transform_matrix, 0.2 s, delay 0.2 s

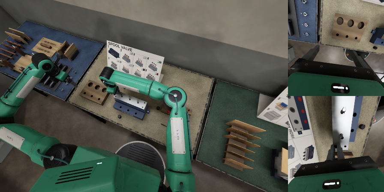R 501 229 135, 0 0 -100, -100 -9 0, 9. L 434 519 231, 0 0 -100, -10 -100 0, 110. Base. Camera 209 -113 942, 36 18 -92, 31 -95 -7
right matrix: 0.086 -0.996 0.000 0.501 -0.996 -0.086 -0.002 0.229 0.002 0.000 -1.000 0.135; gripper: 0.009
left matrix: 0.995 -0.099 0.001 0.434 -0.099 -0.995 -0.003 0.519 0.001 0.003 -1.000 0.231; gripper: 0.110
base: 0.000 0.000 0.000

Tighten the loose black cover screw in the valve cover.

right matrix: -0.699 -0.715 0.001 0.502 -0.715 0.699 0.001 0.230 -0.001 0.000 -1.000 0.135; gripper: 0.000
